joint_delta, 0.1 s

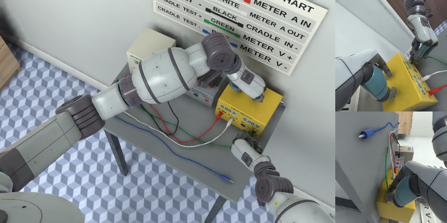R joints 88 63 -108 105 -76 -11 81, 712 -246 51, 85 2 -52, 1 100 6, 0, tips 22 47 152, 24 69 155, 9 56 79. L joints 70 4 -44 73 56 -73 -52, 800 -169 145, 27 -1 -96, 0 100 -1, 20, tips 20 -31 152, 22 -88 154, 9 -54 91. Torso joints 511. Base. Camera 156 -221 1290, 36 20 -91, 49 -87 0

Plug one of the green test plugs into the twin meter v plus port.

R498497504494493500505500t501516494i503483493m500500501 L500498497488500501494504t501503501i500500501m500500500 T499 B500500500
